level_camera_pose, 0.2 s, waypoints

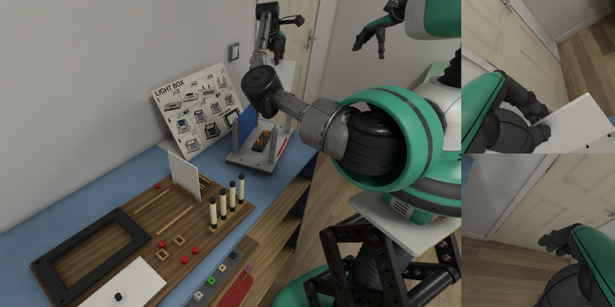R 516 302 1028, 0 100 0, -48 0 88, 96, tips 15 -12 123, 21 106 124, 4 106 125, -13 107 122, -28 104 102. L 180 337 1040, 3 100 5, -42 6 -91, 0, tips 15 -38 124, 24 -52 126, 7 -53 125, -10 -43 56, -22 -42 51. Base. Camera 1554, 0 60 80, 100 1 0
R629576507500600500452500588096t500500500i500500500m500500500r500500500l500500500 L545584510503600505458506409000t500500500i500500500m500500500r500500500l500500500 B500500500

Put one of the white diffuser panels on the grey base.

R629575507500600500452500588096 L545587510t501487495i498507497m499506496r500501500
